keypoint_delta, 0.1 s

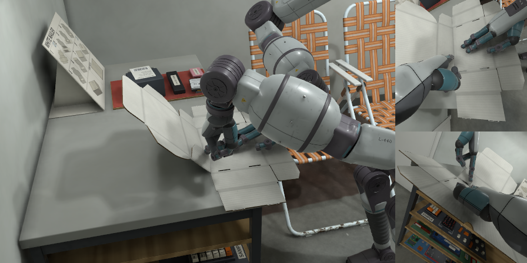R 149 718 1065, -26 96 -9, -91 -27 -32, 52, tips 75 112 84, 38 177 119, 7 191 123. L 46 615 869, 23 91 -35, 49 -42 -76, 0, tips 36 -102 108, 36 -182 114, 8 -50 80. Base. Camera 1470, -3 50 86, 100 6 0

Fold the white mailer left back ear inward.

R496508499501496501527512510t498500500i499495507m502486514 L493504503506498497501502503t500500500i500495493m500499500 B500500500
